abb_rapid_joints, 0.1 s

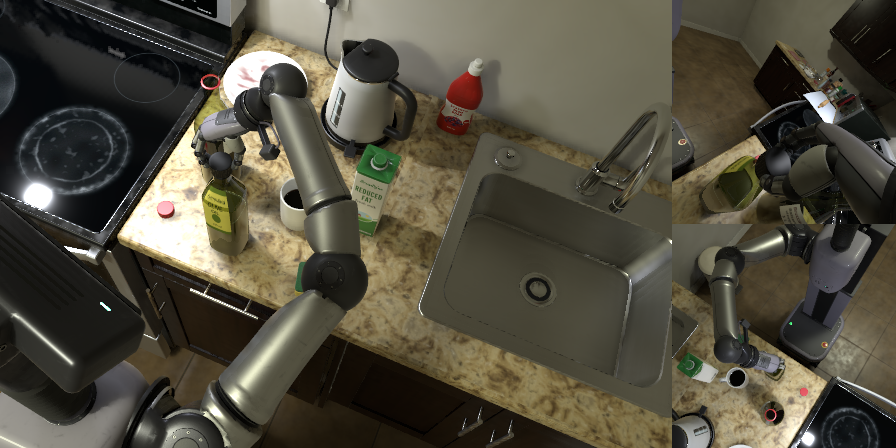R joints 112 23 83 67 -37 -86 -55, 487 20 1202, -13 -3 -99, -24 97 0, 32, tips 13 16 104, 20 60 105, 5 60 105, -8 37 46. Torso joints 844. Camera -13 -303 2091, 47 10 -88, 38 -92 9
MoveAbsJ [112.4,23.3,83.3,66.9,-36.8,-86.1,-55.4], vmax, fine, tool0;
g_MoveTo 32.2;
Set_thumb [13.0,15.7,104.4];
Set_index [19.7,60.5,105.4];
Set_middle [4.9,60.5,105.0];
Set_ring [-8.4,36.6,46.5];
Set_torso [843.7];

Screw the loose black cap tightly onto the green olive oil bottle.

MoveAbsJ [111.9,23.5,82.9,67.5,-37.0,-85.4,-55.7], vmax, fine, tool0;
g_MoveTo 17.2;
Set_thumb [14.0,29.8,102.1];
Set_index [19.3,53.3,104.3];
Set_middle [5.0,53.2,103.0];
Set_ring [-8.4,36.6,46.4];
